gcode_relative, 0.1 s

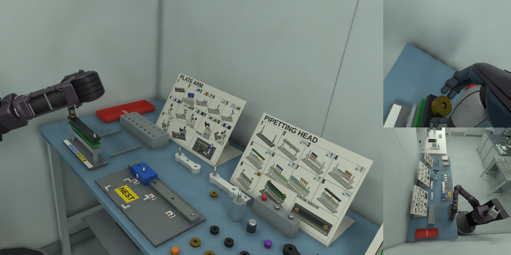R 415 -78 143, 0 0 -100, 55 83 0, 36, tips 12 15 105, 20 64 105, 5 64 106, -8 33 55, -18 33 50. Base. Camera -433 -1224 800, 75 48 -45, 56 -82 7

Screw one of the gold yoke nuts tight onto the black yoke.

G91 G1 X-0.3 Y-0.2 Z-0.4
